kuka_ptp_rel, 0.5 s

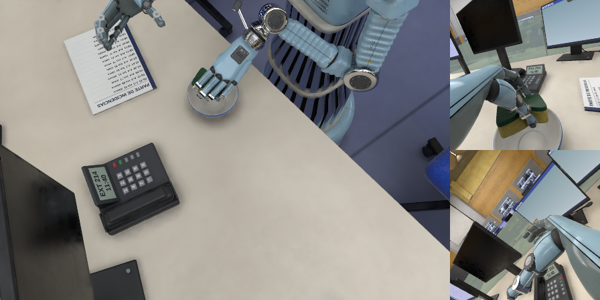R joints 17 24 -2 125 35 -42 88, 566 -91 358, 26 96 -1, 96 -26 -1, 108, tips 16 23 126, 25 155 127, 7 155 127, -11 156 122, -28 156 103. L joints 8 12 -47 128 142 81 -103, 443 2 127, 30 -35 -89, -91 -37 -16, 48, tips 17 -56 128, 25 -120 128, 6 -121 127, -11 -118 123, -28 -119 106. Torso joints 385. Camera 710 534 1168, -17 -30 -94, -81 58 -4

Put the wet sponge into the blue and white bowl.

L: PTP_REL {A1 -2.13, A2 1.54, A3 -1.18, A4 -5.70, A5 -2.21, A6 -6.09, A7 5.74}
L: GRIP(33.6)
